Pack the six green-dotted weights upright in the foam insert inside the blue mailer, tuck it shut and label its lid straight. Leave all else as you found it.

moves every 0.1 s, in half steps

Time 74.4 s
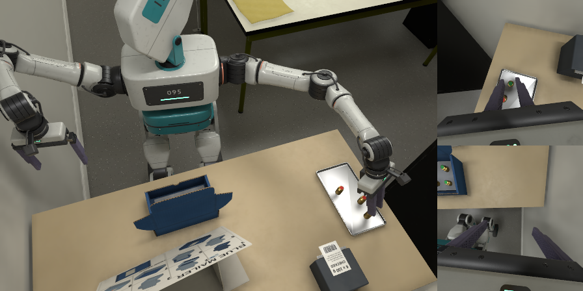C557 R383717375499600497401498484128e340663436 L634751347527591470428499431031e591696442

L502514499
hold
hold
hold
L498518499
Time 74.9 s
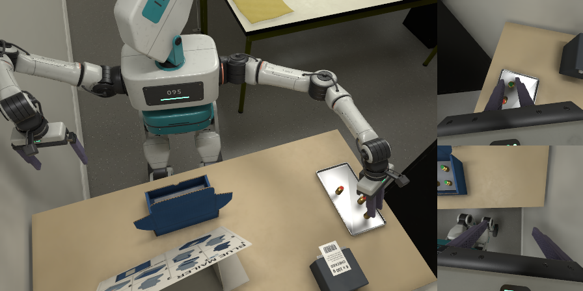C557 R383717375499600497401498484128e340663436 L635753346528591469428499431031e591697442

L498536499
L498536499
L498524499
L499514502
hold
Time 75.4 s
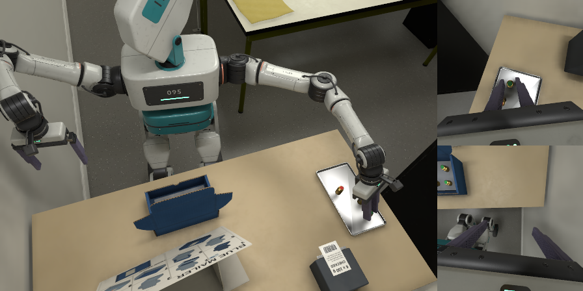C557 R383717375499600497401498484128e340663436 L634761347528591470428499431031e592700443

L500502500
L500500500500500500481
hold
hold
hold
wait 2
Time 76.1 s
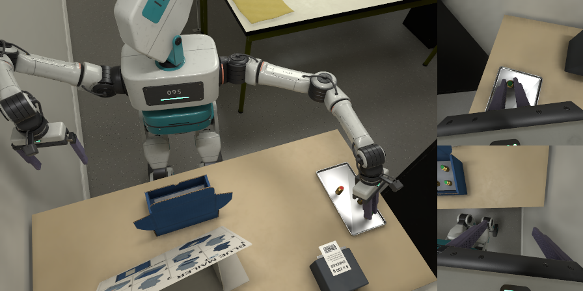C557 R383717375499600497401498484128e340663436 L634761347528591470428499431020e592700443

L498474499
L494448500
L475428502500504500500
L451426504500508500500e501470513
L423450509500512500500
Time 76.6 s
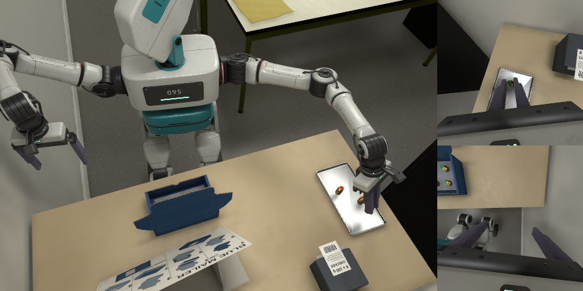C557 R383717375499600497401498484128e340663436 L629747347527591469426499433020e592695444

L402480512502516501500
L394494512501518502500
L390496511501518502500
L389498512501518502500
L390498511499518502500
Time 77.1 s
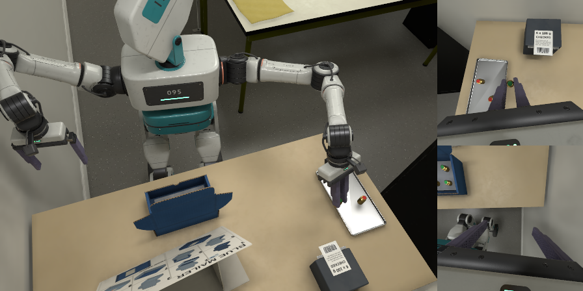C557 R383717375499600497401498484128e340663436 L599744350522591465416500446020e594695450

L389498512499518502500e499492502
L389496512501520502500e496488493
L389496512501520502500e493488486
L390498511502518501500
L389496512500518500500
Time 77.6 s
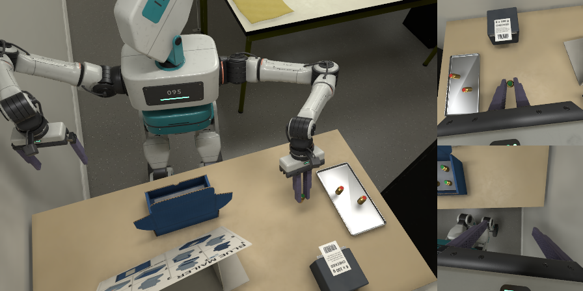C557 R383717375499600497401498484128e340663436 L568743353516591462408500461020e593692448

L387496512499520502500
L389496512501520502500
L391496513502518501500e477476461
L391496513500518500500e473472460
L391496513499518502500
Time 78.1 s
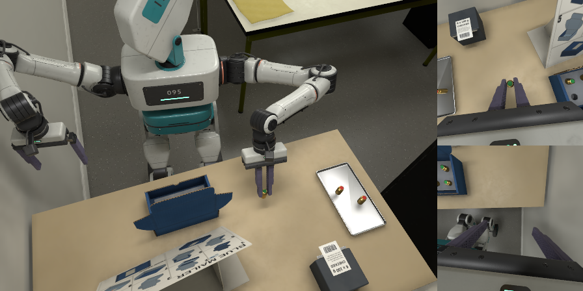C557 R383717375499600497401498484128e340663436 L537742357509591460402500478020e587686438

L391496513501518502500
L393498513500518500500
L394496512500520500500
L394496512499520502500e449476451
L392496511499518502500e442474452
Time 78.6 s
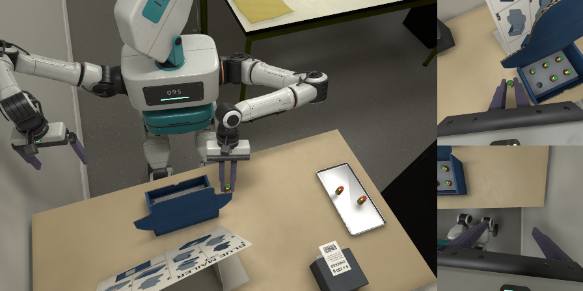C557 R383717375498600497401498484128e340663436 L506741361501591459400500496020e575680423

L394496512499518502500e440478453
L404498510499516502500
L423504511500514500500
L455512507
L483516502
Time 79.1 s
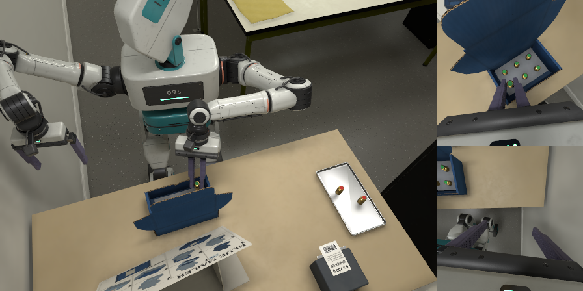C557 R383717375499600497401498484128e340663436 L483742363496591459400500509020e560676413

L498512499
L501506498499502502500
hold
hold
hold
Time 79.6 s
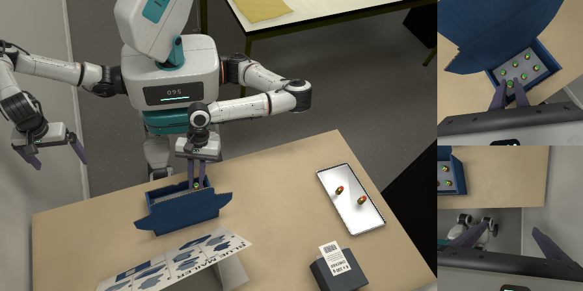C557 R383717375499600497401498484128e340663436 L483744363495591459400499510020e561678413

L499518502
L501536504
L501546504
L499544502
L500538500
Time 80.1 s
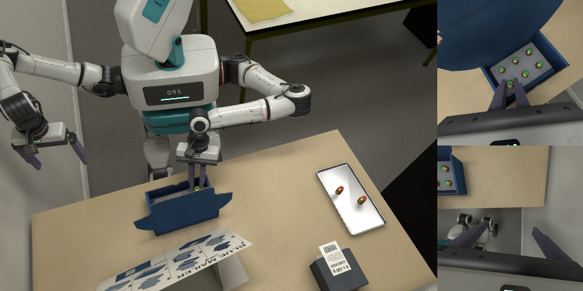C557 R383717375499600497401498484128e340663436 L483753364495591459400499510020e561682411

L500530500
L499522502
L499516502
L499510502
L499506502502500501515
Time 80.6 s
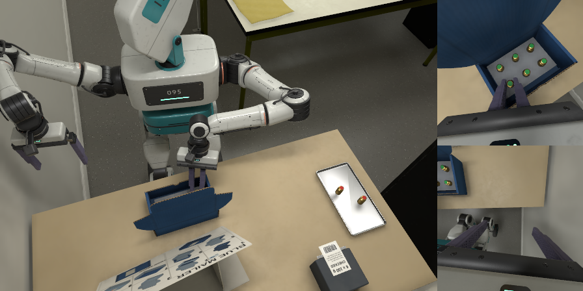C557 R383717375499600497401498484128e340663436 L483758364495591459400499510020e561685410

L499502502502500501511
hold
hold
hold
hold
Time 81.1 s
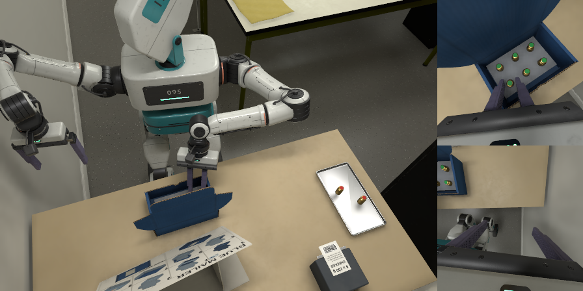C557 R383717375499600497401498484128e340663436 L483759364495591460400499510031e561685410

hold
hold
R498500506494508500488 L501476498
R499502512489518503472 L502450499500498500500
R497500518484524504500 L506432502502492501500e500464515
R497500518482526504460 L510426501503486503500e500462516
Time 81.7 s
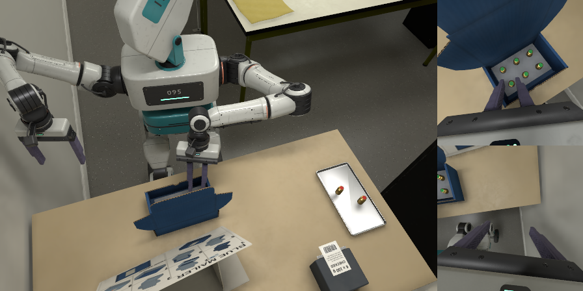C557 R383717377495599488400495499101e337665441 L484747364496592460400498506031e561680412

R497502520481528501472 L517436498507478506500e504468518
R499502520483528502477 L521454497510470511500e507482514
R499502520482528504500 L523466498510468511500
R497500520482528504484 L525472498508468508500
R497500520482526504500 L525474498508466508500
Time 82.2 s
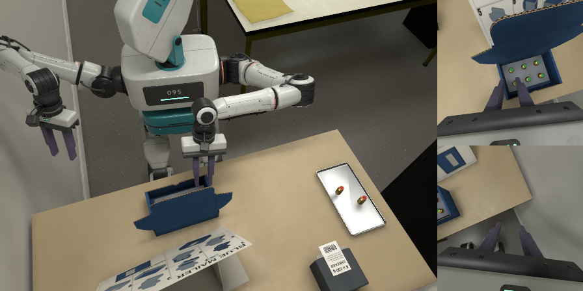C557 R382717382487595472404495527051e333670449 L490736364498594467403490477031e562675415

R495500519484526504485 L524474496510466511500
R497500520484528504500 L524474496510468511500
R497500520482526504493 L523474498510468511503
R496500515487520503500 L523476500508466508500
R497500510492514500500 L521478497508466508500
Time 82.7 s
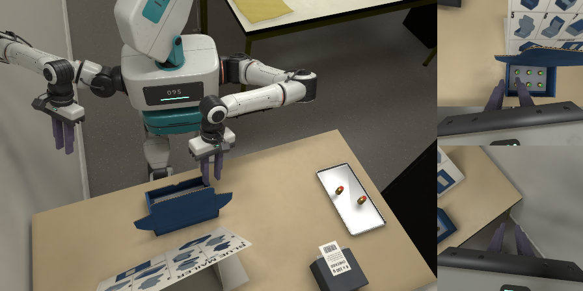C557 R381717387476590462413497549028e333670455 L497729363498597475417484446031e564673418

R498500506 L519478497508466508500
R499500502500502500500 L521478497510466509503
L521478497508468508496
L521480497508468508495e502488509
L519480497508466508500
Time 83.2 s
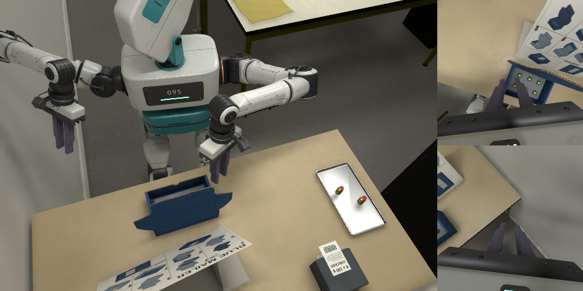C557 R380717387476589462414498550028e333670456 L504723363496598482441483421029e565671419

L519480497508466508500
L519482497508466508500
L518482496508466508500
L518484496508466508500
L518484496508468508500
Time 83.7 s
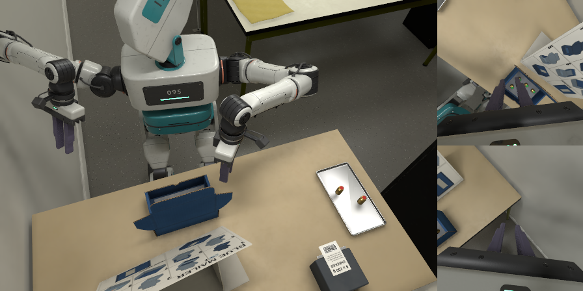C557 R380717387476589462414498550028e333670456 L509718363493599489471487405029e565670421

L520484495506466508500
L520486495506466508500
L518486494508466508500
L518486494508466508500
L518486494506468508500e502492509
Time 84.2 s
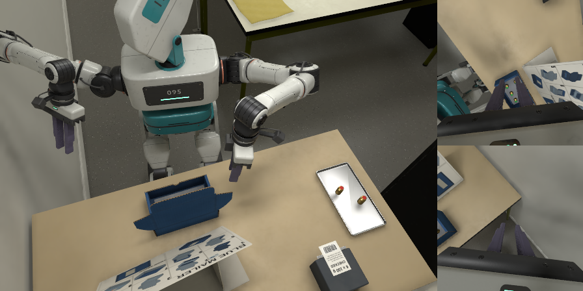C557 R380717387476589462414498550028e333670456 L514714362488599493504493400029e566669422

L518484494506468508500
L516484494506468508500
L514488493506470508500
L514492495505476505500
L511494497503482503500
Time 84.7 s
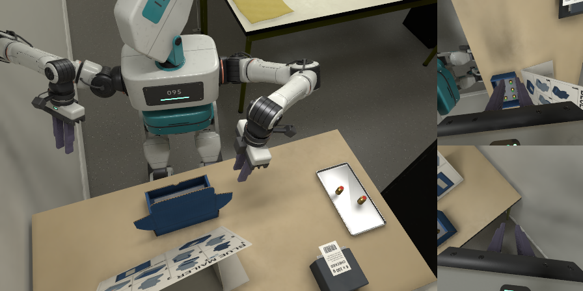C557 R380717387476589462414498550028e333670456 L518711361483598494531500405029e566668423

L504496499501490502500
hold
L500500500
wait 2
B500500504
B500500514
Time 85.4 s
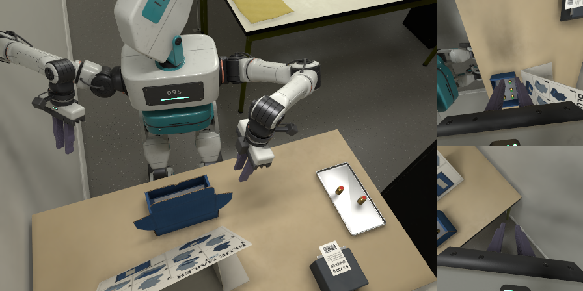C557 R381717387476589462413498550028e333670455 L519711361482598494534500406029e567668424

B500500528
L504500501 B500500542
R502500499 B500500554
B500500562
B500500568
